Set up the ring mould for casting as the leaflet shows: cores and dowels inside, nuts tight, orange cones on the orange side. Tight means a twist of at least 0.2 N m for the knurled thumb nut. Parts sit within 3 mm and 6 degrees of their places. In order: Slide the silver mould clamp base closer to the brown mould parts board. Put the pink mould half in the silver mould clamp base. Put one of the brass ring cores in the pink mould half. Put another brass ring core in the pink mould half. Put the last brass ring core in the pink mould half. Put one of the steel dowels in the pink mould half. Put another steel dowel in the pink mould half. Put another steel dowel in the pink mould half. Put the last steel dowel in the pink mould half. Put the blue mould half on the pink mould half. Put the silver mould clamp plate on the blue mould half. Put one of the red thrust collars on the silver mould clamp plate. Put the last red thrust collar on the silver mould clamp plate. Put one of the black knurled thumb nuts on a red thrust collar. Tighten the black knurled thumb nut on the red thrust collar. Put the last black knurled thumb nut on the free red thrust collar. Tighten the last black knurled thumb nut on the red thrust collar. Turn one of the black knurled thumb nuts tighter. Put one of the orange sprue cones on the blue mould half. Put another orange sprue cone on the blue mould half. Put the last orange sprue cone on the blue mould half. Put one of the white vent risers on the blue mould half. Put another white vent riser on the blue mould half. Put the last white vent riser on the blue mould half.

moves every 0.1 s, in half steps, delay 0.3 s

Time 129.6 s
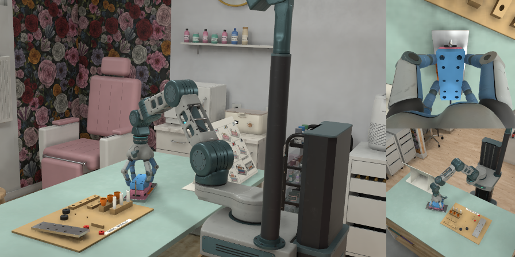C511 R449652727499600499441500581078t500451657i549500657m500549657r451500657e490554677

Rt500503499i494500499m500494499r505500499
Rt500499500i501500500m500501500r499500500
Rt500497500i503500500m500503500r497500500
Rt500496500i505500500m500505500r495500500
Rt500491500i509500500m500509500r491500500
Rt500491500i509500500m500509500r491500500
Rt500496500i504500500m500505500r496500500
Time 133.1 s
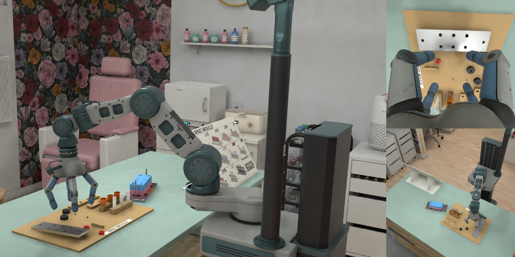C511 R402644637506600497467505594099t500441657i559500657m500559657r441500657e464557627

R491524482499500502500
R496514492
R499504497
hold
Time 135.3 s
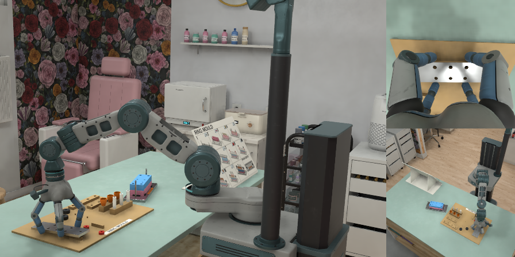C511 R394660623506600496469506595090t500445657i555500657m500555657r444500657e456566622

Ri499500500m500499500r501500500
Rt500506499i492500499m500491499r508500499
Rt500512498i484500497m500481497r517500497
Rt500516496i477500494m500476494r523500494
Rm500477495
hold
R502496501t500513497r521500495
R502494501
R502492501
R500492500
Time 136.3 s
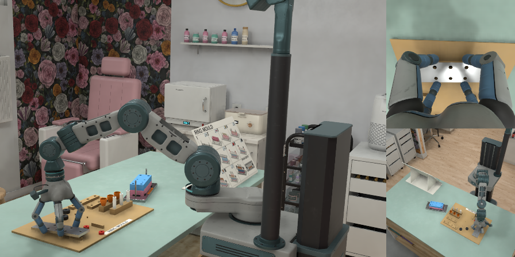C511 R394660623506600496469506595079t500452657i548500657m500550657r451500657e456566622

R500492500t500515497i477500494m500477494r522500494
R498494499t500506499i484500496r508500498
R500492500
R502490501t500500501
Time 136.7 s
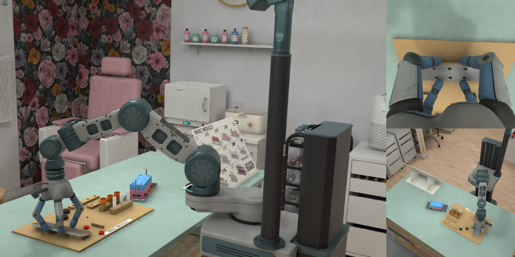C511 R394659623506600496469506595065t500461655i541500655m500546657r466500654e456565622

R504484506
R507480515500502500500
R513478530500506500500t500501499
R500500500500500500500t500501499
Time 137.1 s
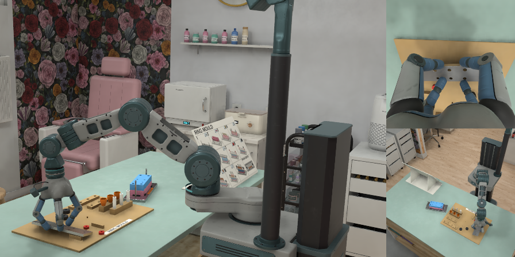C511 R394658623507600496469506595061t500467654i540500655m500547658r473500652e456565622

hold
hold
hold
hold
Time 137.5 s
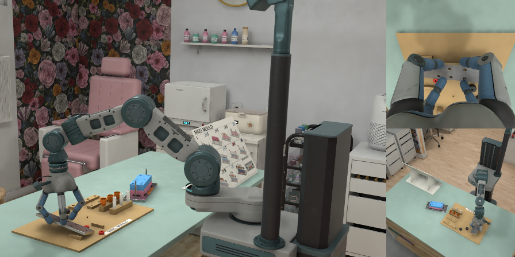C511 R396654627506600496471506596062t500467654i540500656m500548658r473500652e458563624

hold
hold
hold
hold
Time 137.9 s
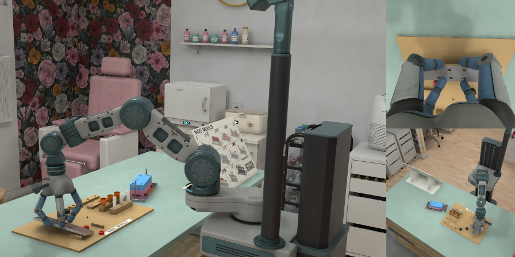C511 R395655624507600496470506595062t500467654i539500656m500548658r473500652e457564623

hold
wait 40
R500502500
R500506500
R500508500
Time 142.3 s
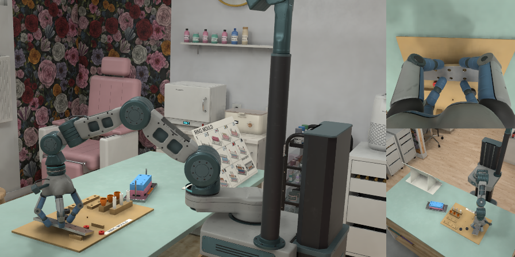C511 R395656624507600496470506595062t500467654i539500656m500548658r473500652e457564623

R500508500
R500510500
R502510501
R502508501
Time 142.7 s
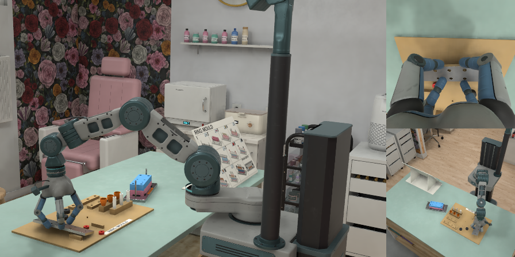C511 R395657624507600496470506595062t500467654i539500656m500548658r473500652e457564623

R502506501
R499504502
hold
R499504502
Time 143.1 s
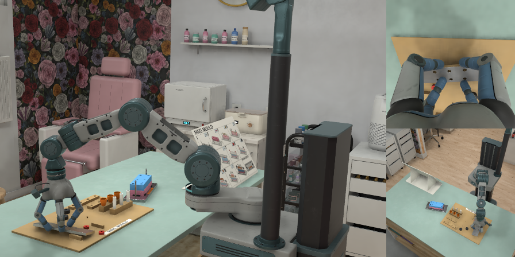C511 R395659624507600496470506595062t500467654i539500656m500548658r473500652e456565623

hold
hold
hold
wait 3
R500500500500500500500
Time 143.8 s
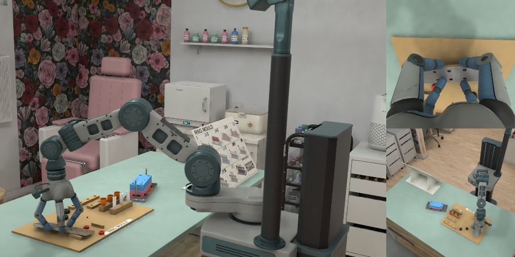C511 R395659624506600497470505595062t500467654i539500656m500548658r473500652e456565622

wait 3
Rt500499500r499500500
Rt500493502i495500499m500485496r492500503
Rt500481503i510500501m500501499r477500505
Rt500474503i521500502m500512500r468500505
Rt500480502i522500502m500514500r473500503
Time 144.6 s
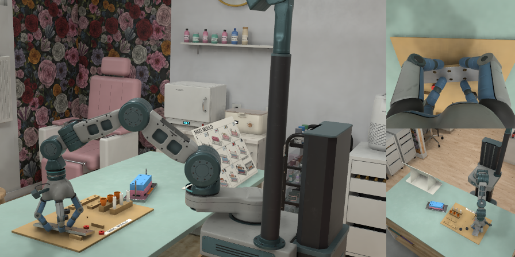C511 R395659624507600497470505595062t500467654i539500656m500548658r473500652e456565622

Rm500515500
Ri506500500m500506500
Rm500501500
hold
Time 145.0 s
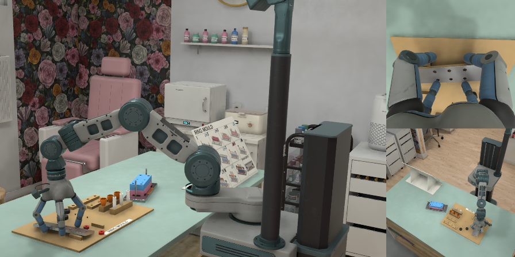C511 R395659624506600497470505595095t500442657i556500658m500557658r445500658e456565622

hold
Rm500499500
R500494500
R502486501498500499500
R502478501
R500474500
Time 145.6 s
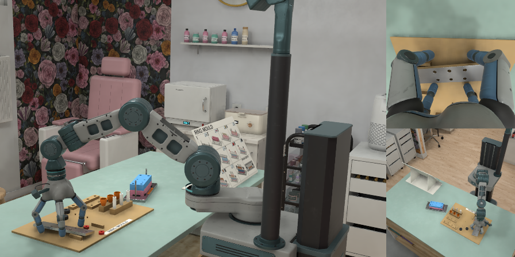C511 R395659624506600497470505595104t500439658i562500658m500562658r439500658e456565622

R500476500
R501482498
hold
R500498500
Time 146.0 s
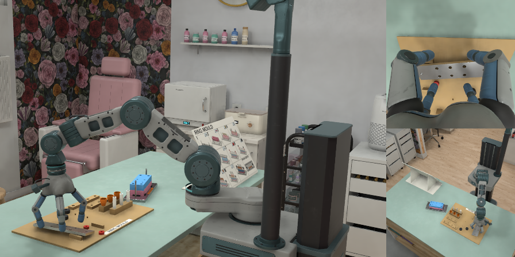C511 R395654624507600496470506595104t500439658i562500658m500562658r439500658e457563623

hold
hold
R499506510502492505500
R496514518505484510500
R497524516505482510500
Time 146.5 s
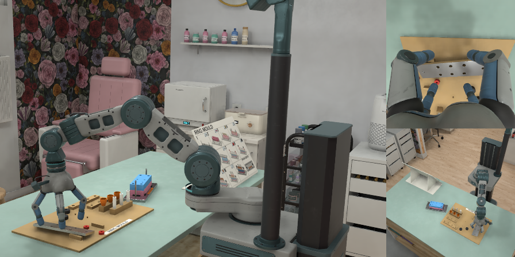C511 R395653624507600496470506595104t500439658i562500658m500562658r439500658e458563622

R497530508503486510500
R499530504502492505500
R499522502
R498512499
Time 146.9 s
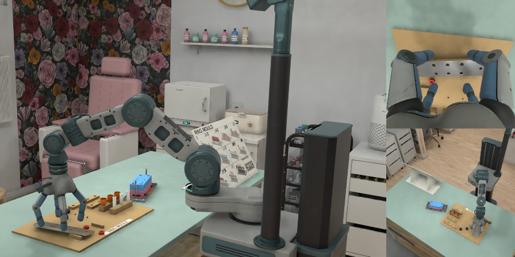C511 R394655626503600498462503593104t500439658i562500658m500562658r439500658e459562623

hold
hold
hold
hold
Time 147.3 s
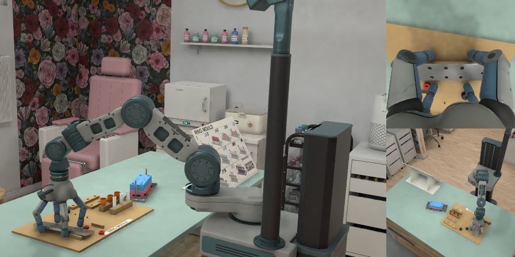C511 R394661627500600500458500591104t500439658i562500658m500562658r439500658e458562623

R499500496
R498500493
R497500490
R497500490
R497500490
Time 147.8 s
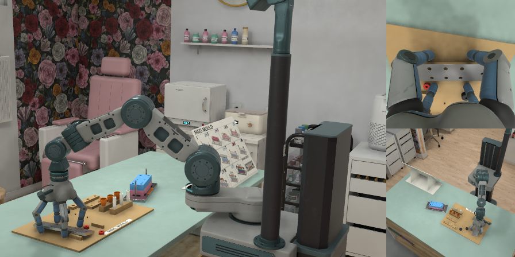C511 R394661627500600500458500591104t500439658i562500658m500562658r439500658e458563622

R497500490
R498502489
R496502488
R496500488r501500500
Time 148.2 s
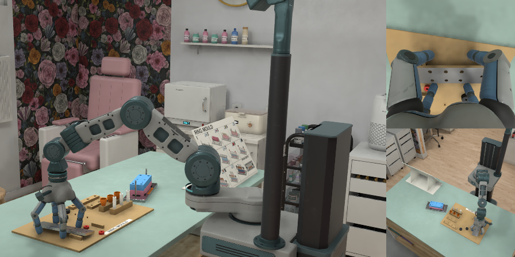C511 R393661625500600500458500591104t500439658i562500658m500562658r438500658e458563621

R496500488m500499500
R497500490r502500500
R497500490
R498502489r502500499
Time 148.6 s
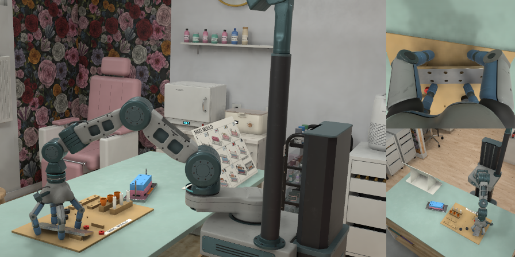C511 R392661623500600500458500591104t500439658i562500658m500562658r437500658e457564620

R498502489m500498500r503500499
hold
R499500497
hold
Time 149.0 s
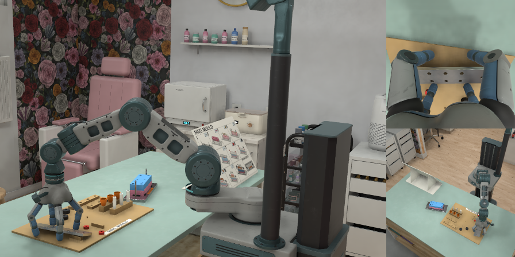C511 R392661621500600500458500591104t500439658i562500658m500562658r437500658e457564619

hold
R501498504
R504496508r502500501
R504496508m500498500r502500501
Rm500500499r500500501
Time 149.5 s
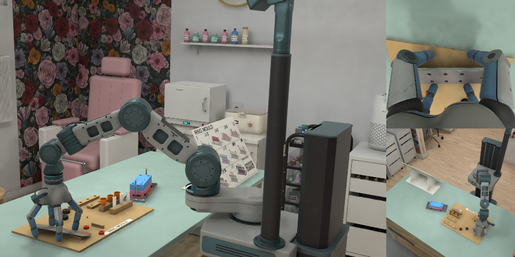C511 R391661620500600500458500591104t500439658i562500658m500562657r438500657e457564618

Rm500501500r499500500
hold
hold
R508498503
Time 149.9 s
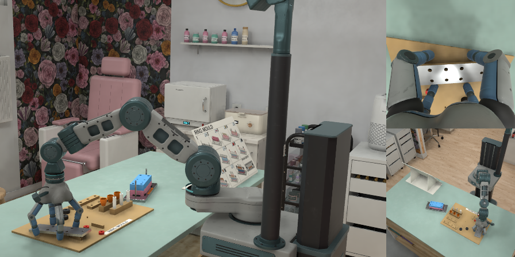C511 R392660621500600500458500591102t500439658i562500658m500560657r440500658e457564619

R516498501
R524498498499498497500
R528498493496498494500
R529500491494498492500
R528500493495498490500
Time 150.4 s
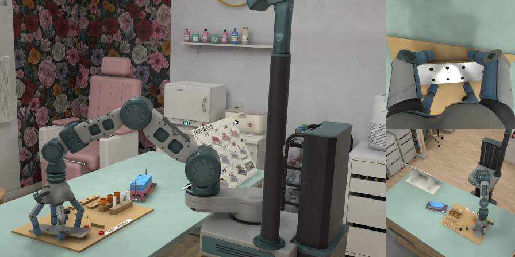C511 R393660621500600500458500591104t500439658i562500658m500562657r439500657e458562619

R523500493496498492500
R516498495
hold
R503500499
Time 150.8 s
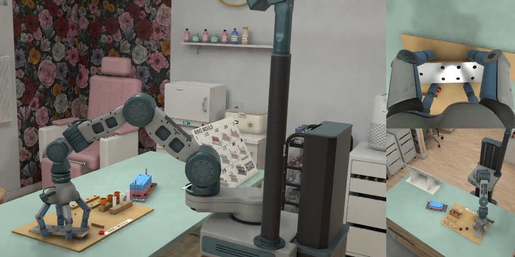C511 R400660619505600497456505590104t500439658i562500658m500562657r439500657e460560620

hold
hold
hold
Rt500505500i495500500m500495500r505500500
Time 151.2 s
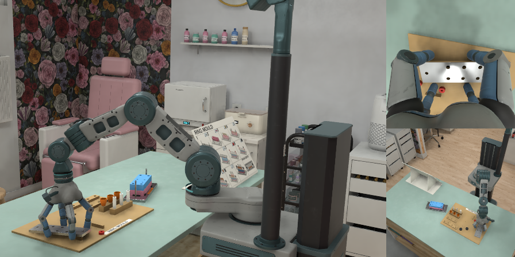C511 R402660619506600496456507590104t500439658i562500658m500562657r439500657e461559620

hold
Ri495500500m500495500r505500500
Rt500505500i495500500m500495500r505500500
Rt500505500i495500500m500495500r505500500
Rt500505500i495500500m500495500r505500500
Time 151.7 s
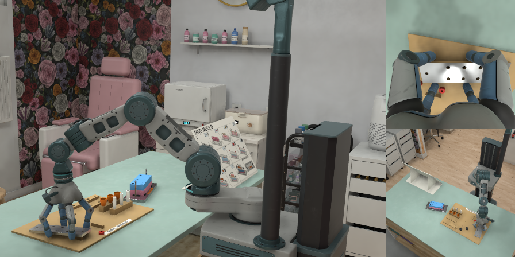C511 R402660618506600496456507590096t500443658i558500658m500558657r443500658e461560620

Rt500505500i495500500m500495500r505500500
Rt500500499i495500500m500495500r505500500
Ri495500500m500499500r501500500
Rt500507499i491500499m500491499r509500499
